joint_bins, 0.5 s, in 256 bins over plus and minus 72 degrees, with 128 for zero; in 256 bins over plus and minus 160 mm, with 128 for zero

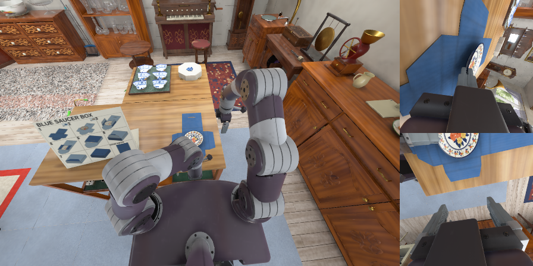R joints -2 29 17 94 0 41 -88, 477 -172 171, 0 0 -100, 100 0 0, 94. L joints -50 27 84 70 50 -61 90, 411 3 28, 87 0 -49, 49 0 87, 3. Torso joints 751. Base. Camera 13 -7 795, 55 -4 -83, -8 -100 0

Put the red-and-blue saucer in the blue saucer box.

128 128 128 128 128 128 128 255 127 127 129 129 128 128 129 1 128 128 128 128
